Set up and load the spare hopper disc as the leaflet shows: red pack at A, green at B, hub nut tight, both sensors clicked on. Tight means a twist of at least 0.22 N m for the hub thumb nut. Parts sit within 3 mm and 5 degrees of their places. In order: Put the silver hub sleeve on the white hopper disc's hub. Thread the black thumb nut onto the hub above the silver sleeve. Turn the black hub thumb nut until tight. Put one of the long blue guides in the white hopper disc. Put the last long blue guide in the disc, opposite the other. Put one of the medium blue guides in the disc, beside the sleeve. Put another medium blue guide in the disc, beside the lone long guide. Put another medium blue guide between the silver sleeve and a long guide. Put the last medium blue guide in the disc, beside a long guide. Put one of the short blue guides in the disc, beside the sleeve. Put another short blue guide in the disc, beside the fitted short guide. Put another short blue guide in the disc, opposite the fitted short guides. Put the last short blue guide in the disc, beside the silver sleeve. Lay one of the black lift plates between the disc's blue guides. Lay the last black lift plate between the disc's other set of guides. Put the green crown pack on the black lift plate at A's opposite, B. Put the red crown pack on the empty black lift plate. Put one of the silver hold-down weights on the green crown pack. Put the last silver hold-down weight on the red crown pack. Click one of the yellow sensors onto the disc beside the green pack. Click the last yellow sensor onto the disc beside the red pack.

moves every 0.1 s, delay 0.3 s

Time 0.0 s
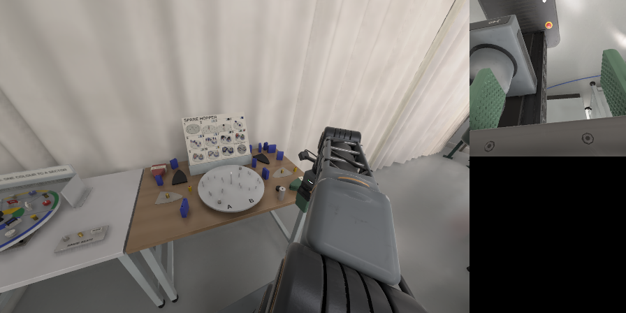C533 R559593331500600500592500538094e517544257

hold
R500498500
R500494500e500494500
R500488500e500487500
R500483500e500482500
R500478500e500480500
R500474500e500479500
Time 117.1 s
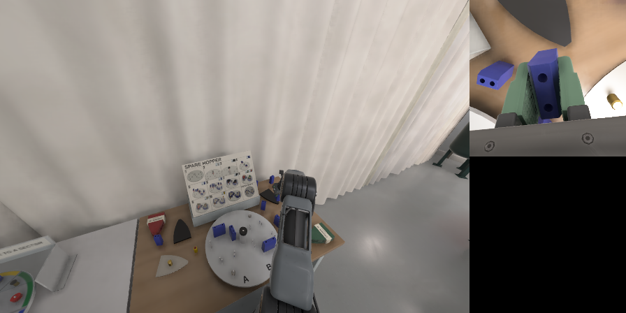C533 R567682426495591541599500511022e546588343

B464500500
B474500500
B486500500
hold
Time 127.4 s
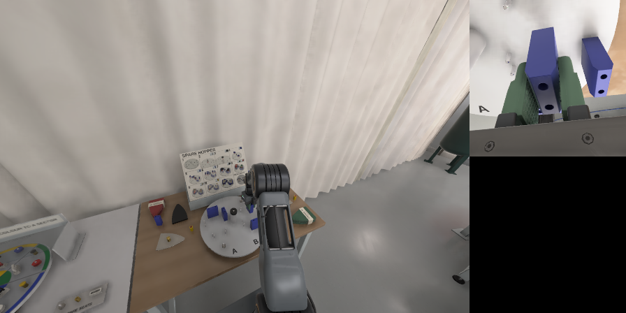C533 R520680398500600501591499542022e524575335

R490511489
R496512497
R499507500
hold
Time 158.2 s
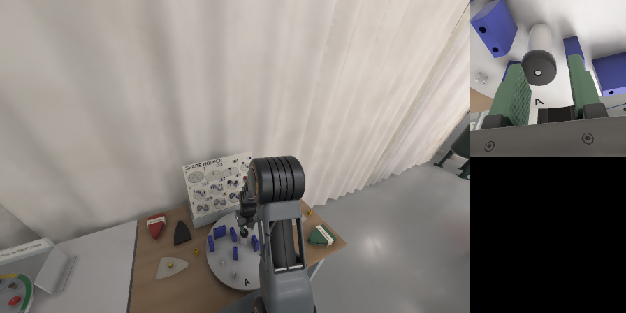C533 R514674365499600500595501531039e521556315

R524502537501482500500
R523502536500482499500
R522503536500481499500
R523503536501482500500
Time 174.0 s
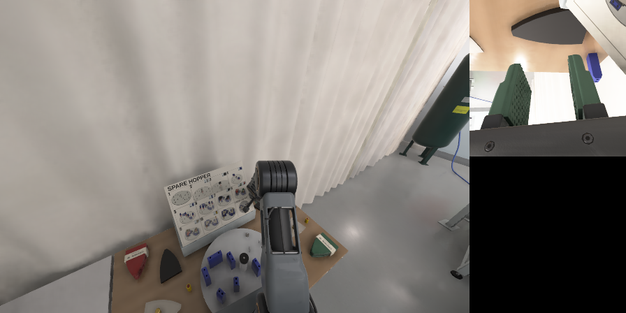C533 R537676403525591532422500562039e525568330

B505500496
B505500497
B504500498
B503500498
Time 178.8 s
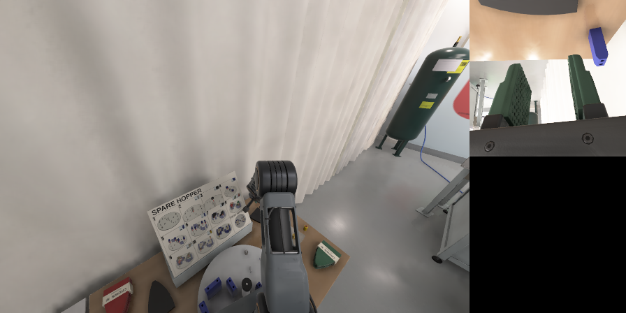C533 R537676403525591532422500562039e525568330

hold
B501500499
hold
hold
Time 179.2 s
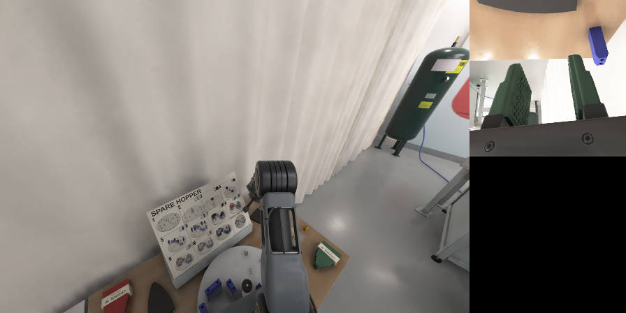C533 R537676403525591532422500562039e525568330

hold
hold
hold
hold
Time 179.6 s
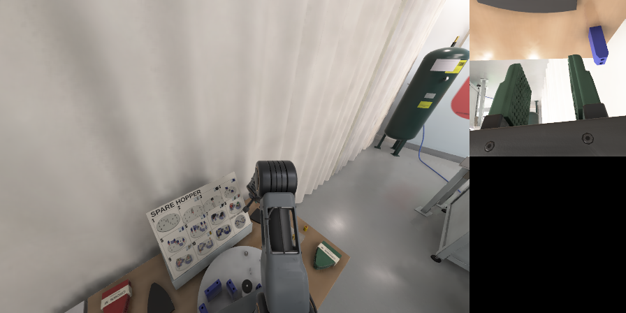C533 R537676403525591532422500562039e525568330

R500499501
R501495507
R501492516
R502498529
R503506540
R504512545
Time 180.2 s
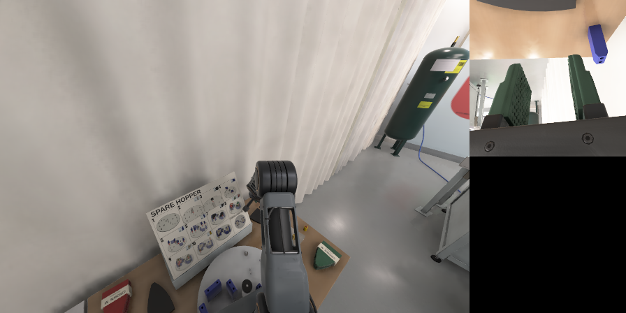C533 R537675405525591532422500562039e525568330

R503515546
R503516543
R503517539
R503516531
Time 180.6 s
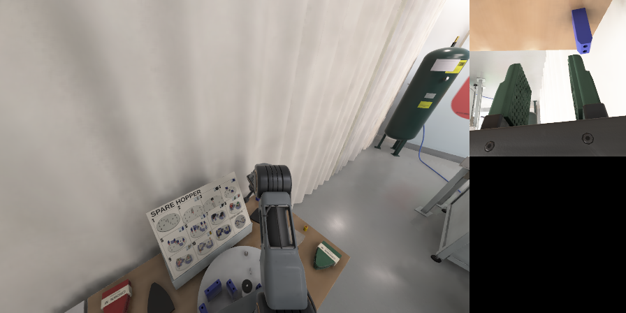C533 R539677421525592531422500562039e526579338

R503516524
R502514515
R502511507
R501506503
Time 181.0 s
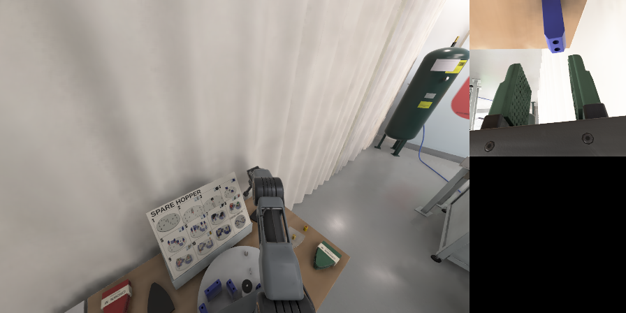C533 R540684438525592531422500562039e526599347

hold
hold
hold
R499508499500499500500
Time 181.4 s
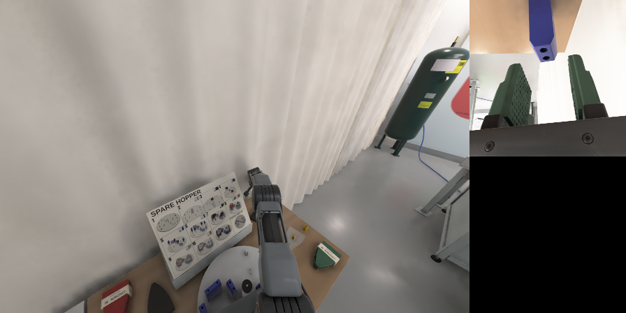C533 R541689442525591532422500562039e527608349

R499518499
R499522500500499500500
R500521500
R500517500
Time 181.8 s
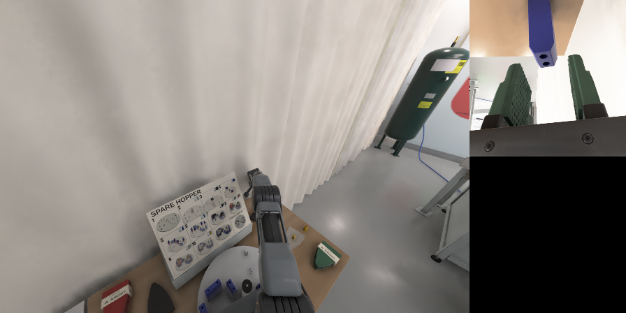C533 R540692442525591532421500561039e527608349

R500512500
R500506500
hold
R500500500
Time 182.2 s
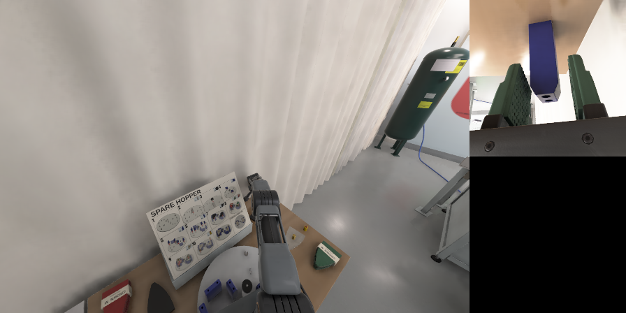C533 R540700442525591532421500561039e527615350

R500500500500500500473
hold
hold
hold
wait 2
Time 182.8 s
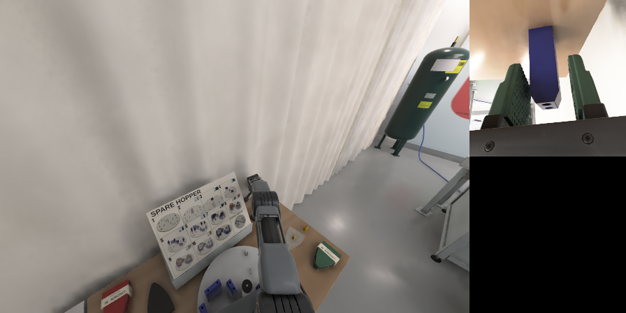C533 R540701442525591532421500561037e527617350

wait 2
R500499500
R500491499
R501481496500501500500
R506476483500506500500
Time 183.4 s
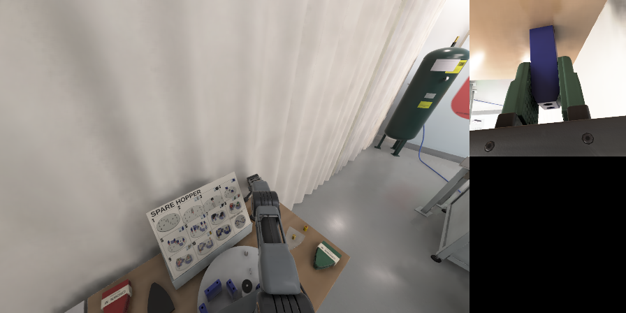C533 R540701442525591532421500561022e527617350

R510476469500512500500
R513480459500515500500
R515486454499517500500
R516489452499518500500
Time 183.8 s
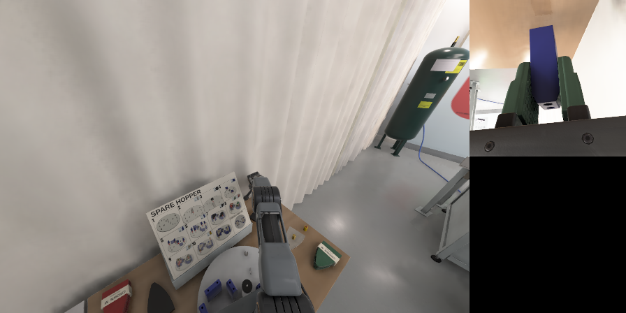C533 R541694438526591531423500564022e527607349

R516490451499518500500
R517490451499517500500
R517489452499517500500
R516489453499518500500
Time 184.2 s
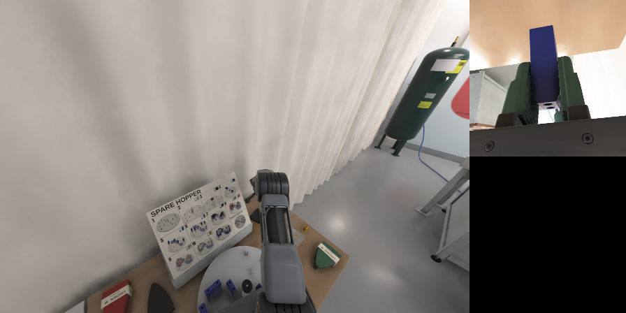C533 R547687419533591524441500581022e528586342

R516490454499518500500
R515492457499516500500
R514495460500514500500
R512498466500512499500
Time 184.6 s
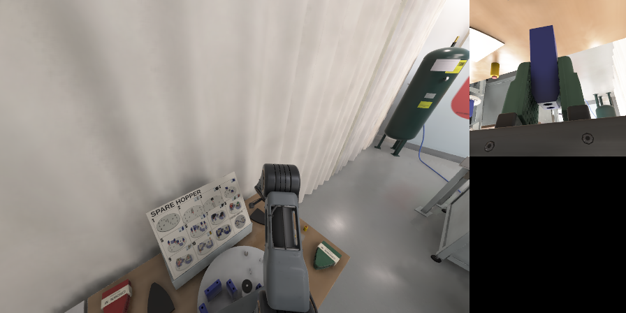C533 R555682398538591515464500593022e531573334

R510502473499510499500
R506506482499506500500
R503508490
R501505496
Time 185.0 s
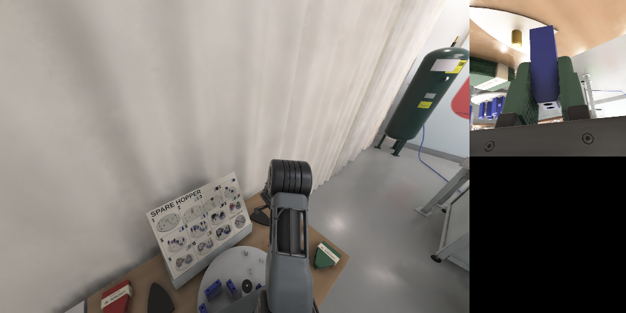C533 R561680380540591507485499599022e533566327

hold
hold
B499500500
B492500506
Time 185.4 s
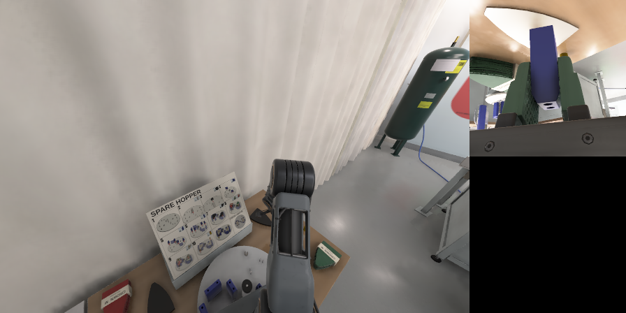C533 R562682375540591504490500600022e534566327

B480500516
B466499527
R500499498 B455499535
B447498541
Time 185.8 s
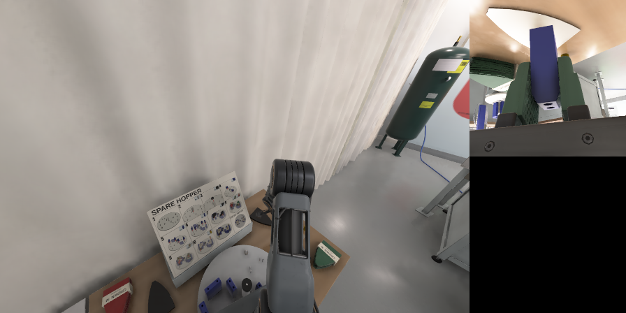C533 R562683375540591503490501600022e535566327

B443498545
B442497545
B446498541
B453498534
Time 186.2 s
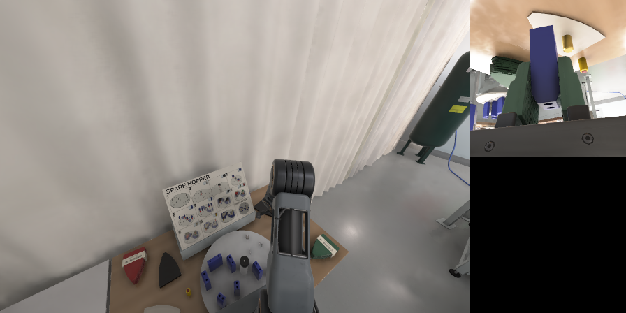C533 R562682375540591504490500600022e535566330

B463499526
B476499517
hold
B508500500
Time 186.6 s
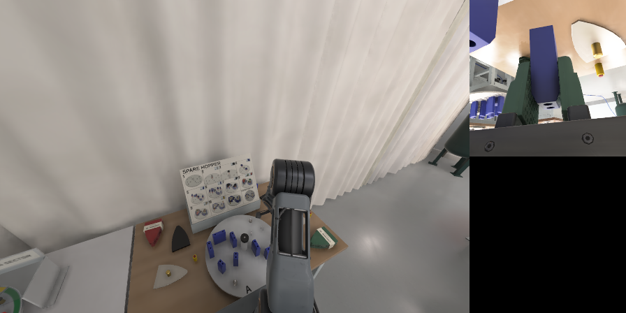C533 R562682375540591504490500600022e534566329

B524500499
B532500501
B529500501
R501499499 B517500502
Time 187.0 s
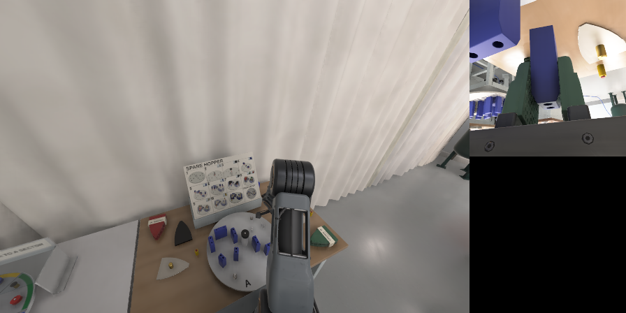C533 R562682375540591504490500600022e535566326

hold
B501500500
B502500499
B503500499
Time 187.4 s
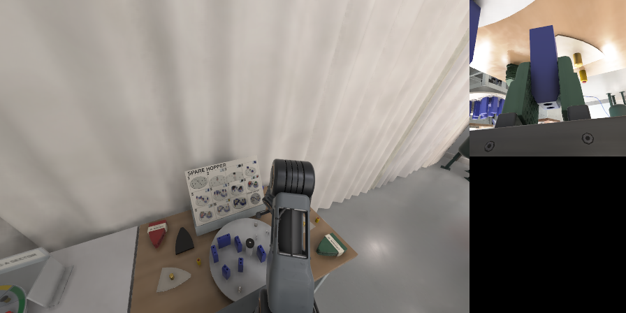C533 R562683375541591503490501600022e535566326

B504500500
B505500500
B506500500
B507500500
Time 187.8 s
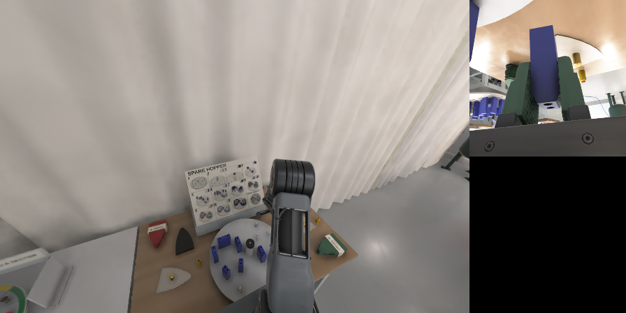C533 R562682375540591504490500600022e535566327

B508500500
B508500500
B509500500
B509500500
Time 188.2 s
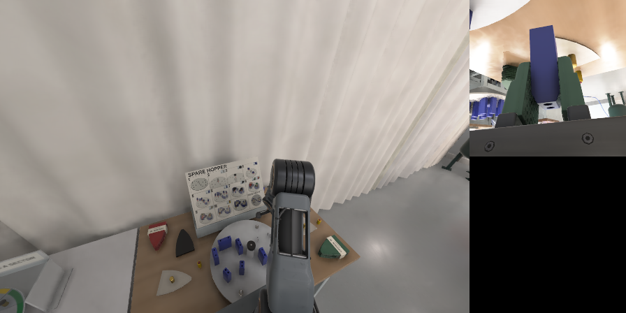C533 R562682375540591504490500600022e535566327

B510500500
B510500500
B510500500
B510500500
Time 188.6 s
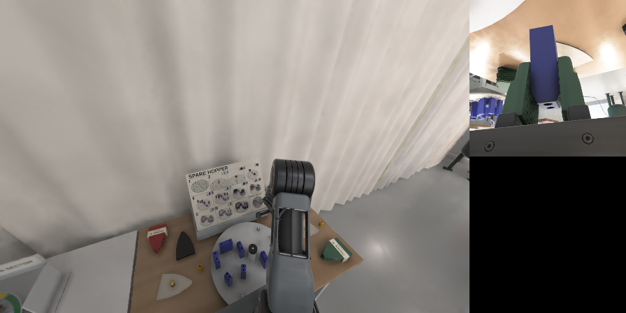C533 R562682375540591504490500600022e535566326

B511500500
B511500501
B510500501
B509500500
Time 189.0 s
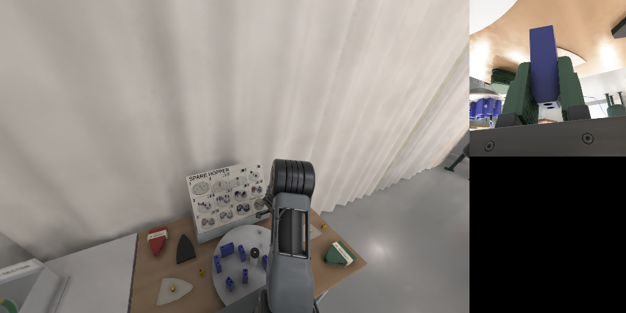C533 R562682375540591504490500600022e535566326

B509500500
B509500500
B509500500
B508500500
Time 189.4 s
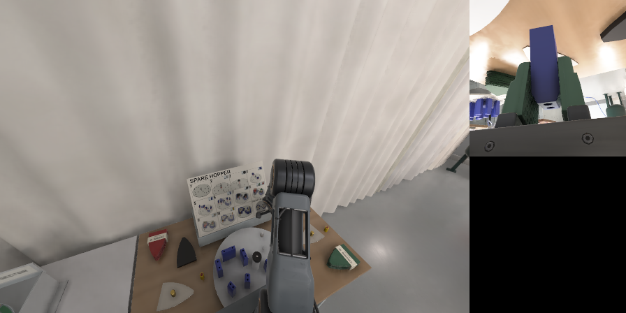C533 R562682375540591504490500600022e535566326

B507500500
B507500500
B506500500
B505500500
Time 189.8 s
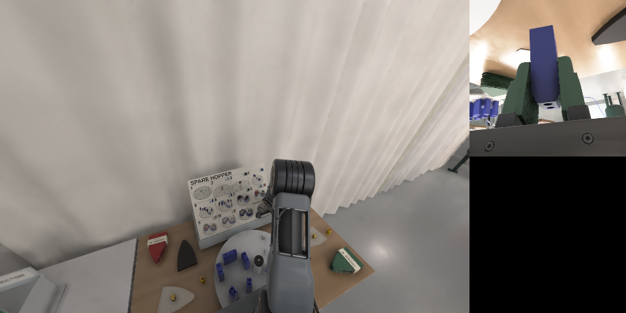C533 R562682375540591504490500600022e535566326

B504500500
hold
B501500500
hold
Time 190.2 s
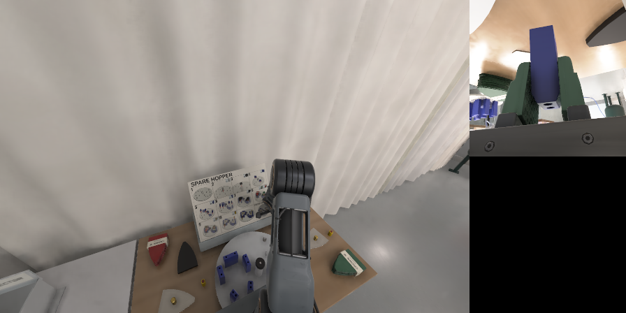C533 R562682375540591504490500600022e535566327

hold
B501500500
B502500500
B503500500
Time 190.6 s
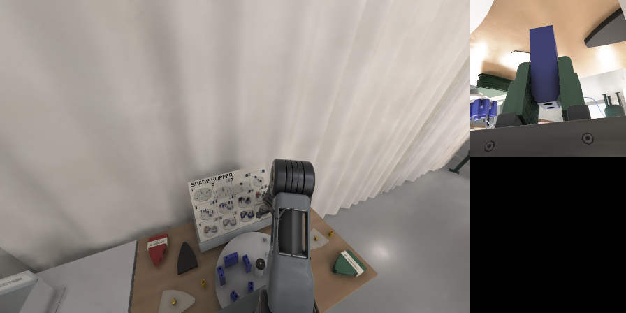C533 R562682375540591504490500600022e535566327

B504500500
B504500500
B504500500
B504500500
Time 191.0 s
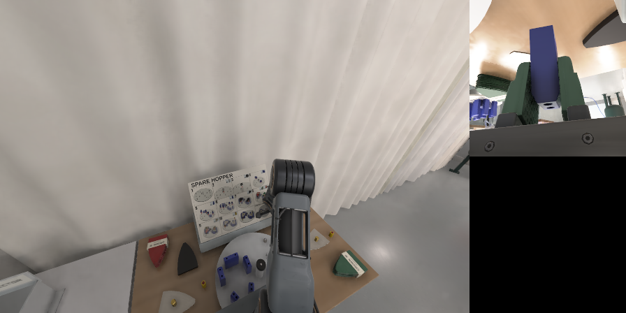C533 R562682375540591504490500600022e535566327

B505500500
B505500500
B505500500
B505500500
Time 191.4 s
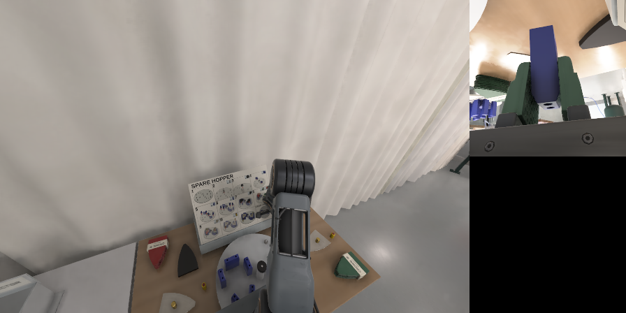C533 R562682375540591504490500600022e535566327

B505500500
B504500500
B503500500
B503500500
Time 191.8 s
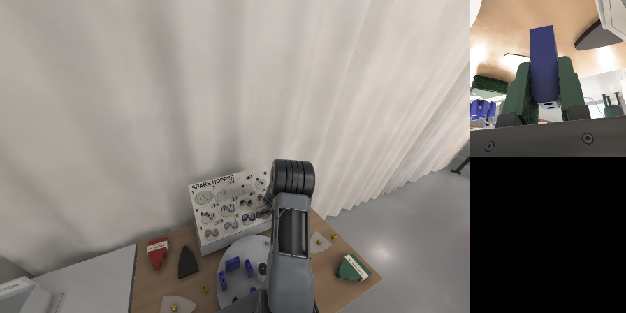C533 R562682375540591504490500600022e535566327

B503500500
hold
hold
hold
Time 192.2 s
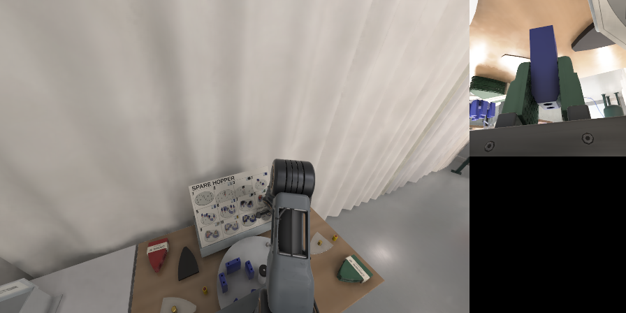C533 R562682375540591504490500600022e535566327

hold
hold
R499493494500505500500
R498487487500511500500
R497488480500515500500
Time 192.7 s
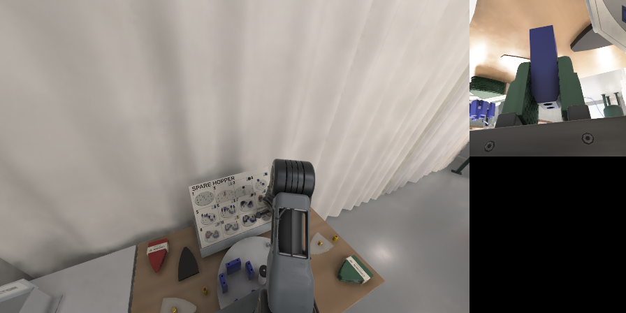C533 R562682375540591504490500600022e535566327

R496493475500518500500
R495496473500519500500
R494498472499519500500
R494499472499519500500
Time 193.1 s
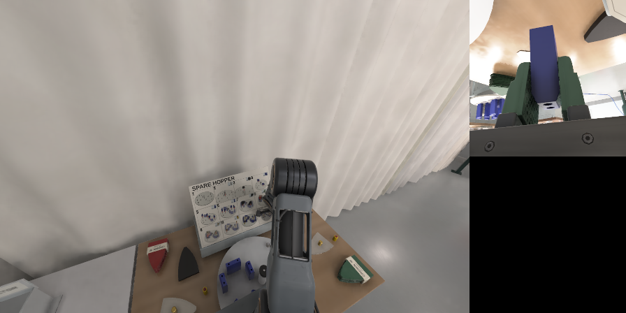C533 R561678370541591498505500600022e534562324

R494500473500519500500
R494501474500519500500
R495503474500519500500
R496507476499518500500
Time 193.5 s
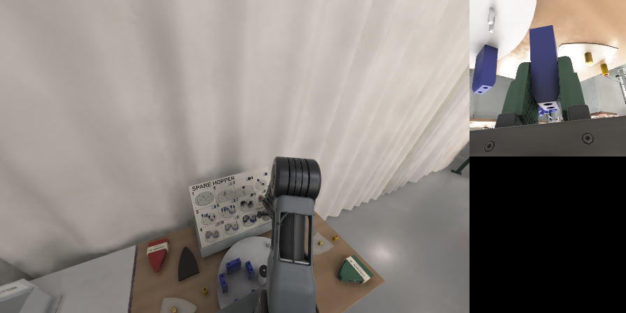C533 R559677357538591486534500594022e533559320

R496510478499517500500
R498513487500511500500
R499513495
R500508499
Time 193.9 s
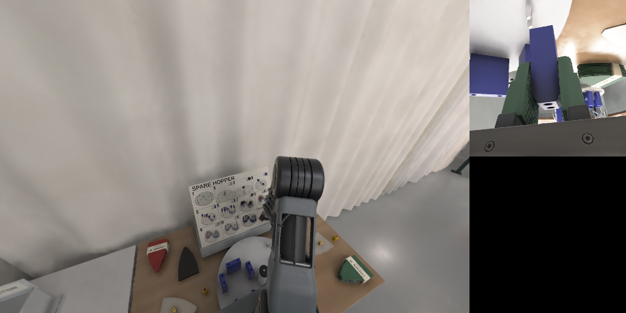C533 R557679346533591476559500581022e533558319

hold
hold
hold
R499500501
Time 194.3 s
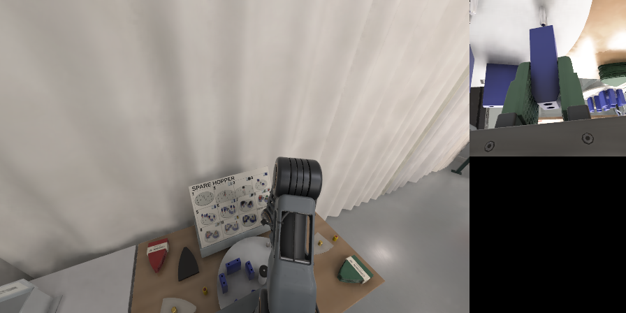C533 R556684342530591473567500574022e534561321

R499501502
R500503501
R500504501
R500505501501501501500
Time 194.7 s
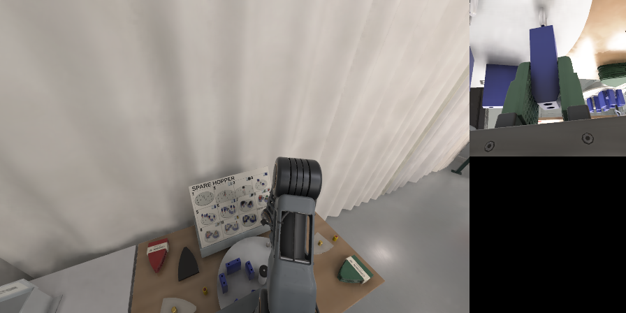C533 R556684342530591473567500575022e534561321

R499505500
R500505500500500500500
R500505501
R500505501
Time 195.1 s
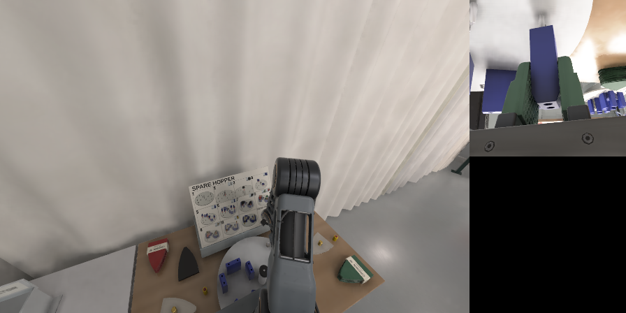C533 R556686343530592473567500574022e535562323

R500504500
R500504500
R499505500
R499505501
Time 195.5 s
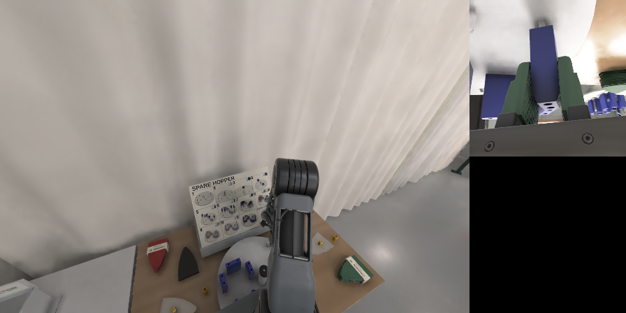C533 R556688343530591473567500574022e535564325

R500505501
R500505500
R500505500
R499505500
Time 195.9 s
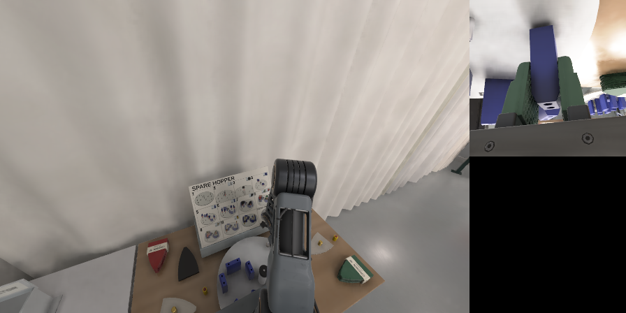C533 R556690343530591473567500574022e535565326

R500500500
hold
hold
hold
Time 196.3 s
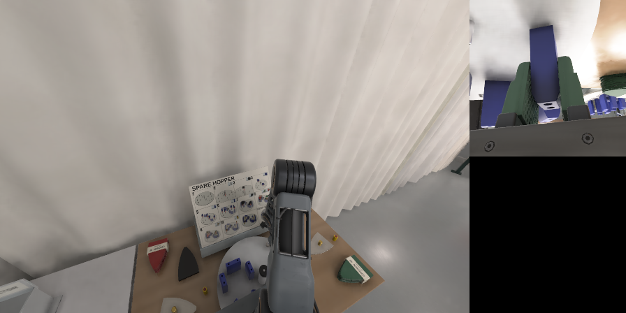C533 R556691343530591473567500574022e535566327

hold
hold
R500500501500500500514
R499500501500500500512
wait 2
R500500500
hold
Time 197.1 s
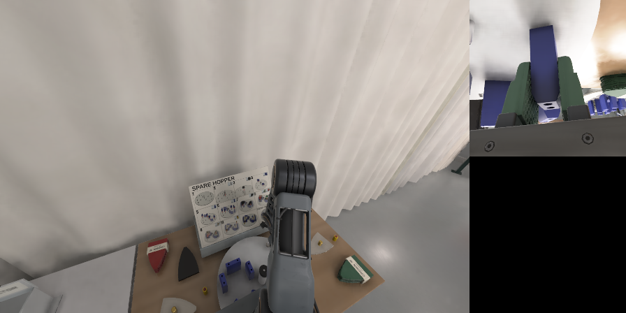C533 R556691343530591473567500574022e535566327

R500496499
R500486500
R500474500
R500462501
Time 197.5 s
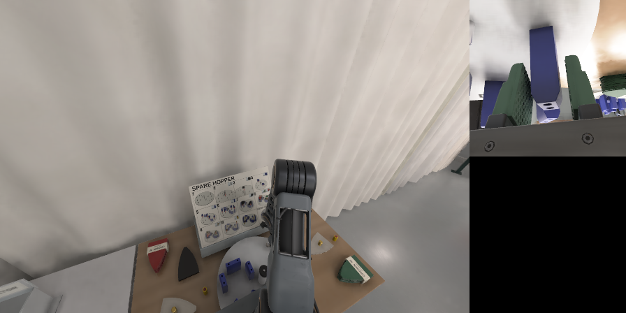C533 R556691343530591473567500574034e535566327

R501461510501500502511
R504475531504499505500
R509491547506499507500
R513501552507499509500
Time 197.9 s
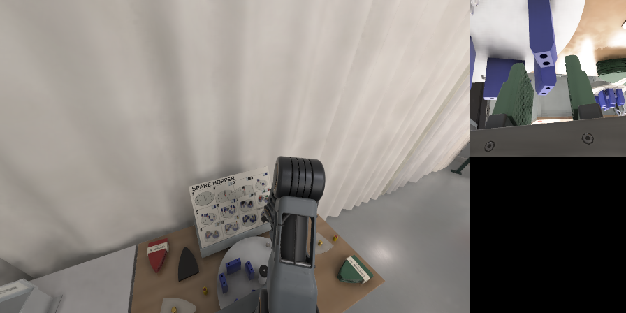C533 R556678344530592473567500574034e534558319

R514504552508498509500
R515505551509498509500
R515505551509499509500
R514504551508499509500
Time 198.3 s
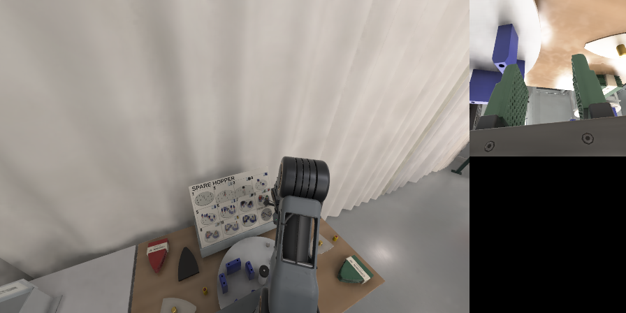C533 R560674364519597483566501575045e537559319

R512504552508498510500
R508505553508498510500
R503506554508499509500
R496507554508499508500
